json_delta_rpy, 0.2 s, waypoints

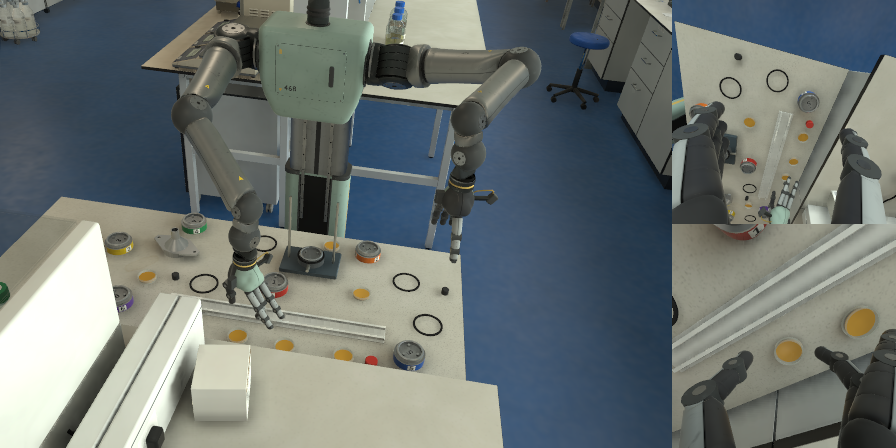R 588 -60 86, 0 -2 -100, 41 91 -2, 72, tips 0 -46 145, 23 102 130, 0 43 147, -23 102 130. L 483 431 333, 0 -1 -100, 98 18 0, 126, tips 0 76 145, 23 -74 147, 0 -74 147, -23 -74 147. Base. Camera 1661 288 1162, -81 -9 -58, -16 98 7

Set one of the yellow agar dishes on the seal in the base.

{"right": {"position": {"x": 27.1, "y": -10.0, "z": -25.4}, "rotation": {"roll": 0.2, "pitch": -0.5, "yaw": -4.6}, "thumb": {"thumb_x": 0.0, "thumb_y": 0.5, "thumb_z": 0.0}, "index": {"index_x": 0.0, "index_y": 0.0, "index_z": 0.2}, "ring": {"ring_x": 0.0, "ring_y": 0.0, "ring_z": 0.2}}, "left": {"position": {"x": -0.2, "y": 0.1, "z": 0.0}, "rotation": {"roll": -0.1, "pitch": 0.0, "yaw": 0.0}}, "base": {"forward": 0.0, "left": 0.1, "turn_left": 0.0}}
